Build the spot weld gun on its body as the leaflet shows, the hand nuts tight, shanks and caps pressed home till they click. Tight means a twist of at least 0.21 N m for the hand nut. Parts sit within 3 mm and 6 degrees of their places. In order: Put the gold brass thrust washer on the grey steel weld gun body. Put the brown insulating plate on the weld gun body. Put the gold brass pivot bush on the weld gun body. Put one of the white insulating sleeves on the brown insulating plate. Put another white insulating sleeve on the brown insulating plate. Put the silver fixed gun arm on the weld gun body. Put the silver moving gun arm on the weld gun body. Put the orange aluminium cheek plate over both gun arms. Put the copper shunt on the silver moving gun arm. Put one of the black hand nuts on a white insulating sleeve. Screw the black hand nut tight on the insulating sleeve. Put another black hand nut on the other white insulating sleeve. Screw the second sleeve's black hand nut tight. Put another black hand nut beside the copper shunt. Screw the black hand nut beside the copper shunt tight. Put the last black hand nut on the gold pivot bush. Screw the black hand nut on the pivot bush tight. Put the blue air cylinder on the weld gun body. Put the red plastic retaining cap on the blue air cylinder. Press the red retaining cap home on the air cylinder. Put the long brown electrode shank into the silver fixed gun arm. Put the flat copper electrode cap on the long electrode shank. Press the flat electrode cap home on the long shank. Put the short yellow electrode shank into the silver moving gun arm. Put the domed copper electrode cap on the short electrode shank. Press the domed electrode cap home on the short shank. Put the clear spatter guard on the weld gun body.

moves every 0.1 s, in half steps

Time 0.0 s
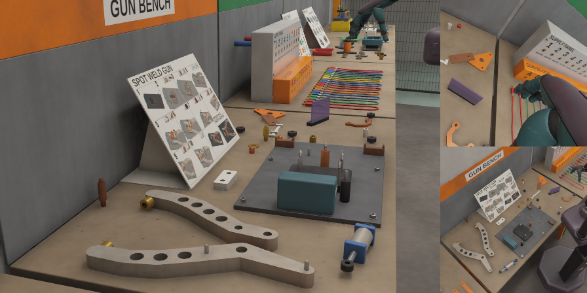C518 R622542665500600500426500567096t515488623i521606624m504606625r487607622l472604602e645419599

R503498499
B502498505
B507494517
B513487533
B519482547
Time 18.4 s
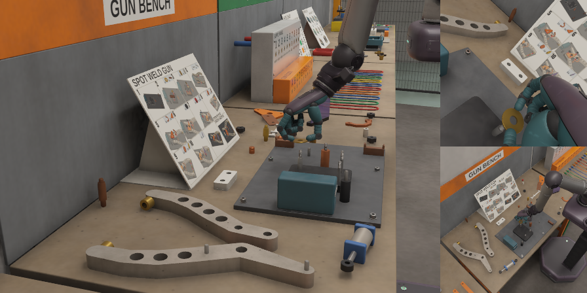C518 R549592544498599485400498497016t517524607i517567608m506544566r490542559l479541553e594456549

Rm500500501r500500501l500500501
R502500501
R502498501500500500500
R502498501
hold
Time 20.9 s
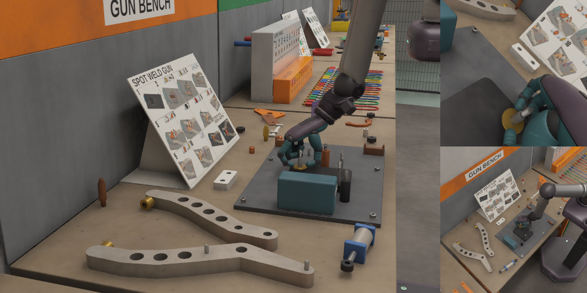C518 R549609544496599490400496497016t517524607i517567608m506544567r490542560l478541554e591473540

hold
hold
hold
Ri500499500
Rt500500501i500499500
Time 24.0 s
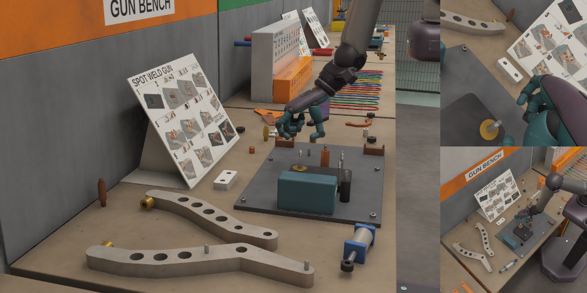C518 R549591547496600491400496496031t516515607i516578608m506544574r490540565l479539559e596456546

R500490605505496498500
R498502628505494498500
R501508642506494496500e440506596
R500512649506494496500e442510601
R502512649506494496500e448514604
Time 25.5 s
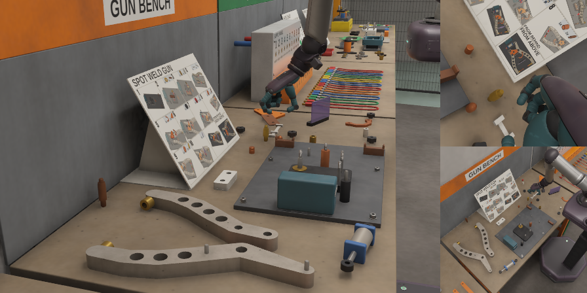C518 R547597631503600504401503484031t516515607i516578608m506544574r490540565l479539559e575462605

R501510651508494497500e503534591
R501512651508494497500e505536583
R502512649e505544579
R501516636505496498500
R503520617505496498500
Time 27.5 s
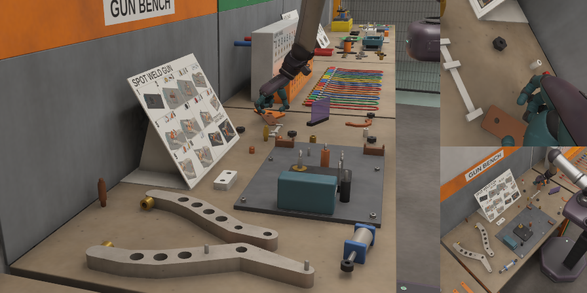C518 R546608672502599511402505479031t516515607i516578608m506544574r490540565l479539559e576480630

R504532500
R503536499
R501540498
R500530500
hold
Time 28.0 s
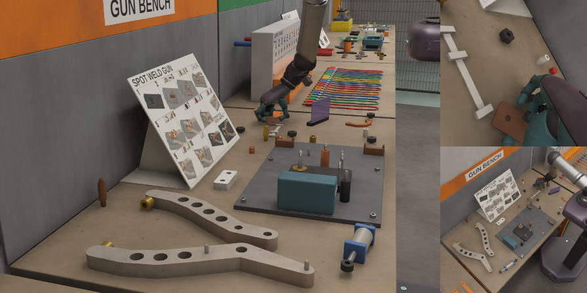C518 R546616672500599512402502480031t516515607i516578608m506544574r490540565l479539559e576487633

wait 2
R503500499
hold
Rt500505499i500495500
hold
Ri500495500
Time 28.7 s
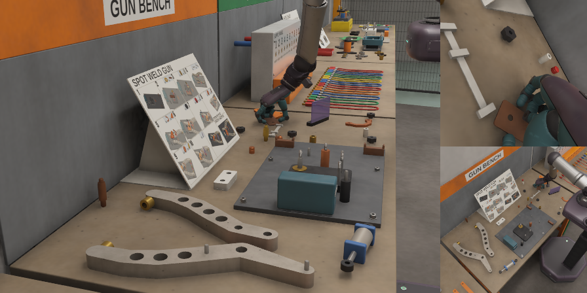C518 R546617672500599512402502480025t516519606i516574608m506544574r490540565l479539559e576487633

Rt501504500i501495500
Ri501495500
Ri500498500
Rt499500499
Rt499502499i500497498m500500497r500501498l500500498
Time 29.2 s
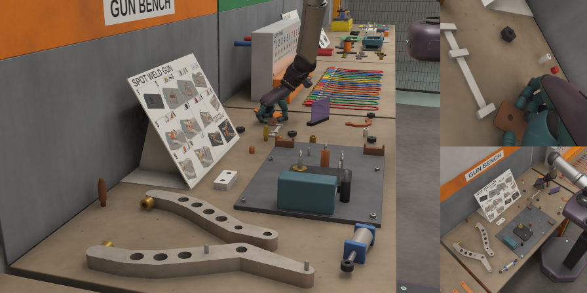C518 R546616672500599512402502480022t517521607i517571608m506544574r490540565l479539559e576487633

Rr500500497l501500497
Rt501504500i501495499m500500497
Rm500500497r500500497l501501497
Rt500503499m500500497r500500497
Rm500500497l500500498
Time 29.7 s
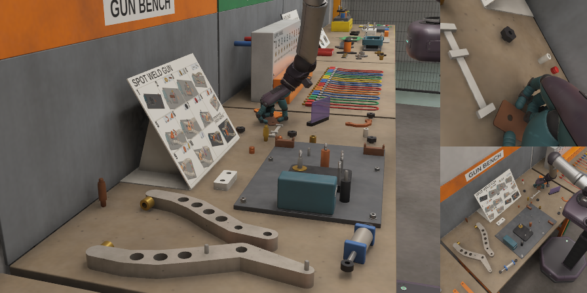C518 R546616672500599512402502480021t517521607i517571608m506544569r490540561l479540555e576487633

Rm500500497r500501497l500500498
hold
Rm500500497l500501498
R502492501
R502480501r499501499l500501499
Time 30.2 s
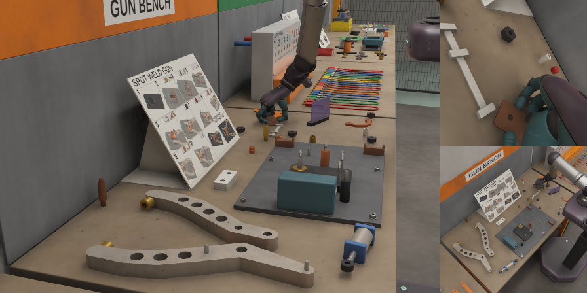C518 R546616672500599512402502480021t517521607i517571608m506544565r490541558l479540553e576487633

R502456501
R502434496
R504422486499500502500
R506422467499502502500
R510440439497506501500
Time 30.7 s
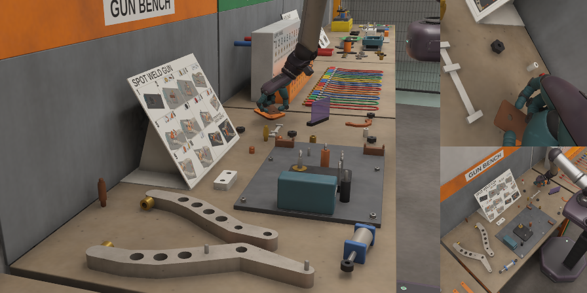C518 R547606671499599512402502480021t517522607i517571608m506544565r490542558l478541552e577476630

R514458408497510501500e494444438
R519474384497512501500e490452423
R521480367497512501500e489456412
R525484360497514501500e489464406
R526486356497514501500
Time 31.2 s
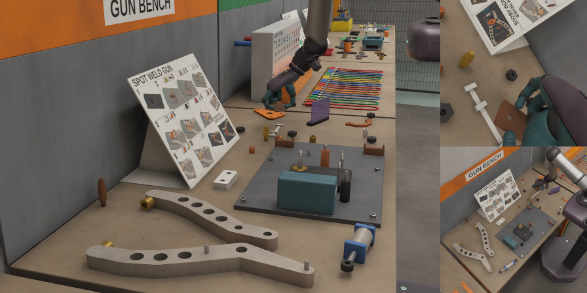C518 R550599648499599510401500488021t517522607i517571608m506544565r490542558l478541552e575466615

R526486356497514501500
R526486356497514501500
R526486356496514500500
R526486356496516500500e509480375
R525486358497516501500
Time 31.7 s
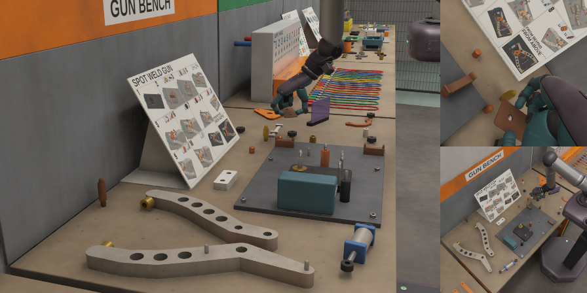C518 R554596619499600508400500498021t517522607i517571608m506544565r490542558l478541552e575461593

R525486358497514501500
R526486356497514501500
R524486356497514501500
R526486356497514501500
R526486356497516501500
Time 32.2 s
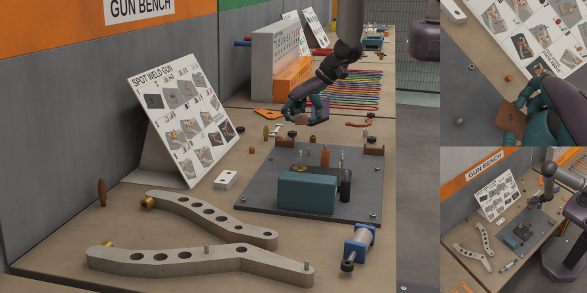C518 R559593590499600506400499509021t517522607i517571608m506544565r490542558l478541552e583457566

R526484356496516500500e589480369
R525484358497516501500e600482372
R526486356497514501500e612486375
R526486356497514501500e625492380
R526486356497514501500
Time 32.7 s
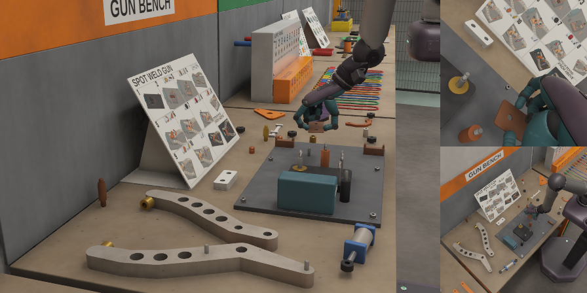C518 R563591561499600505402498519021t517522607i517571608m506544565r490542558l478541552e602454541

R525486358496516500500
R524486362495514502500e649514404
R522486370495512502500e610508439
R520492384495510502500
R519502403496510500500
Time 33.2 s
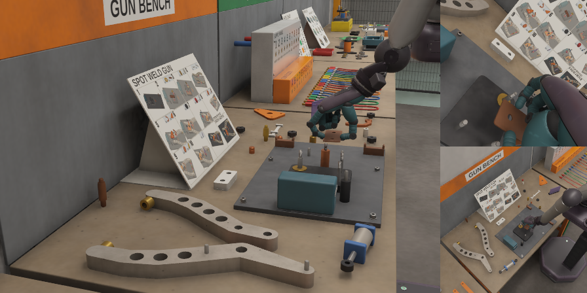C518 R567588534498600503404498528021t517522607i517571608m506544565r490542558l478541552e627455525

R517520427498508499500
R512538453
R507542475500504500500
R504530491e499532482
hold
